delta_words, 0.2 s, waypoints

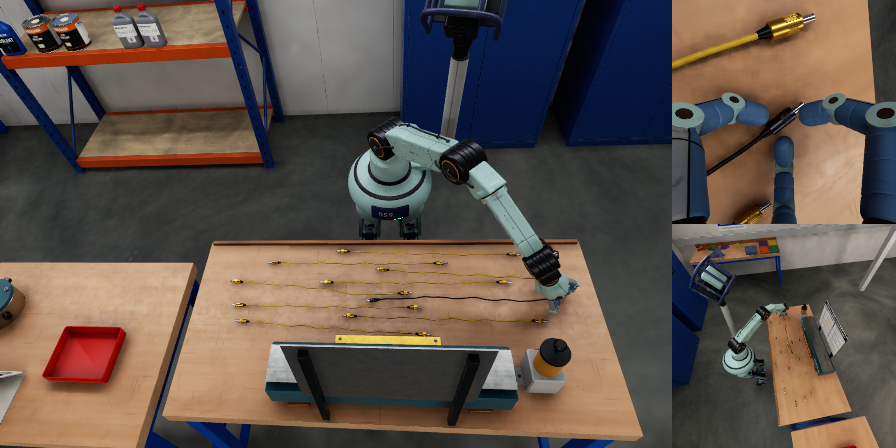R 571 1300 701, 45 89 6, 55 -23 -80, 29, tips 0 -23 133, 20 11 132, -19 11 133. Base. Camera 1310, -8 78 62, 100 10 0

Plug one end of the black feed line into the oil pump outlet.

R down 1t500500500i500500499m500500500 B500500500
